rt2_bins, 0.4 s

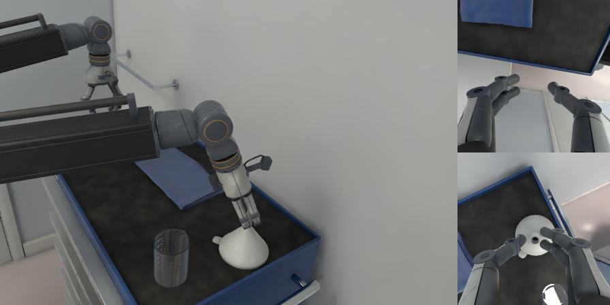R 762 -460 104, 37 -15 -92, -38 -92 -1, 21, tips 0 -21 145, 12 18 146, -12 17 146. L 670 147 121, -1 0 -100, -99 -12 1, 45, tips 0 31 146, 12 -30 147, -12 -30 146. Camera 325 -891 603, 56 66 -50, 80 -60 10

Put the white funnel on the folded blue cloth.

0 128 128 128 128 128 128 239 128 132 128 128 123 128 128 123 128 128 128 128 128 128 128 164 128 128 128 128 128 128 128 128 128
